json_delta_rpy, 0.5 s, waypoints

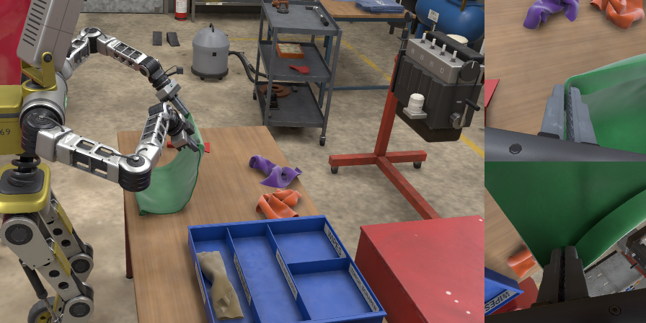R 521 -49 233, 59 29 -75, 3 92 38, 3. L 522 212 245, 60 -30 -74, -44 -90 0, 5. Base. Camera 224 -1705 1130, 24 84 -49, 97 -23 7

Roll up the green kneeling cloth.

{"right": {"position": {"x": -4.0, "y": -0.4, "z": 0.1}, "rotation": {"roll": -0.7, "pitch": 0.2, "yaw": 0.0}, "grip": 0.00}, "left": {"position": {"x": -3.7, "y": -0.5, "z": 0.2}, "rotation": {"roll": 0.0, "pitch": 0.0, "yaw": 0.1}, "grip": 0.06}, "base": {"forward": 2.6, "left": 0.0, "turn_left": 0.0}}
